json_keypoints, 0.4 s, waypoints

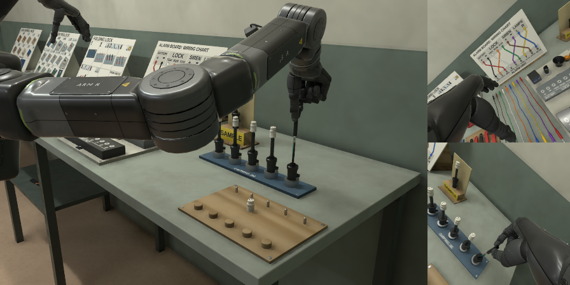R 585 -437 980, 1 10 -100, 96 29 4, 0, tips 15 37 124, 16 56 126, 6 44 67, -10 41 60, -21 40 54. L 439 361 1104, 0 0 -100, -100 0 0, 96, tips 15 12 123, 21 -106 124, 4 -106 125, -13 -107 122, -28 -104 102. Base. Camera -113 -926 1197, 64 70 -32, 74 -68 0
{"right": {"points": [583.8, -449.0, 1099.6, 575.3, -440.0, 979.8, 594.4, -434.3, 980.5], "thumb": [14.9, 37.0, 124.2], "index": [16.4, 56.3, 125.5], "middle": [6.3, 43.7, 67.2], "ring": [-10.3, 41.1, 59.7], "little": [-21.4, 40.3, 53.9]}, "left": {"points": [438.8, 360.7, 1224.3, 380.6, 360.8, 1104.4, 496.6, 360.8, 1104.1], "thumb": [15.0, 12.0, 123.1], "index": [21.1, -105.7, 124.2], "middle": [4.0, -106.2, 125.3], "ring": [-12.6, -106.9, 121.5], "little": [-28.1, -104.4, 102.2]}, "base": [0.0, 0.0, 0.000]}

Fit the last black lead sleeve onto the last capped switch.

{"right": {"points": [583.2, -447.8, 1091.8, 574.5, -438.9, 972.0, 593.9, -433.1, 972.7], "thumb": [16.9, 42.0, 122.2], "index": [17.0, 51.0, 123.4], "middle": [6.3, 43.6, 67.0], "ring": [-10.5, 41.4, 59.5], "little": [-20.9, 40.3, 53.8]}, "left": {"points": [438.8, 360.8, 1224.3, 380.5, 360.8, 1104.4, 496.5, 360.8, 1104.1]}, "base": [0.0, 0.1, 0.000]}
